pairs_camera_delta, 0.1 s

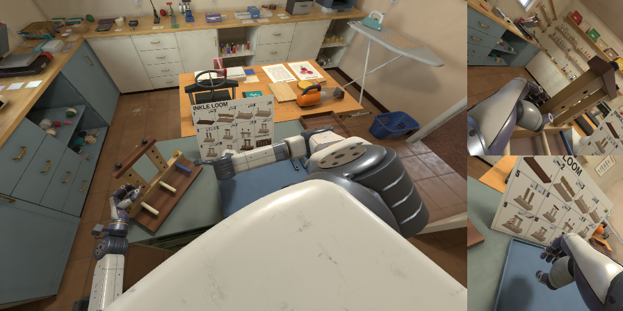R -27 47 751, 2 50 86, 15 -86 49, 25, tips 14 27 124, 21 66 126, 4 67 125, -13 67 122, -27 70 110. L -402 128 655, 48 -66 57, 87 41 -26, 16, tips 17 -31 124, 23 -62 126, 4 -63 125, -12 -63 121, -27 -59 108. Base. Camera 1610, 0 -57 -82

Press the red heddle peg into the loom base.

R: position x=+64 y=-22 z=-3 rotation rx=+5.5 ry=+6.6 rz=-16.0 grip=+1 thumb thumb_x=+0 thumb_y=+0 thumb_z=+0 index index_x=+0 index_y=+0 index_z=+0 middle middle_x=+0 middle_y=+0 middle_z=+0 ring ring_x=+0 ring_y=+0 ring_z=+0 little little_x=+0 little_y=+0 little_z=+0 | L: position x=+1 y=+5 z=+6 rotation rx=+0.3 ry=+1.0 rz=-0.6 grip=-15 thumb thumb_x=-1 thumb_y=-29 thumb_z=-12 index index_x=-3 index_y=+21 index_z=-8 middle middle_x=+0 middle_y=+9 middle_z=-4 ring ring_x=+0 ring_y=+3 ring_z=-1 little little_x=+0 little_y=+0 little_z=+0 | base forward=+0 left=+0 turn_left=+0.0
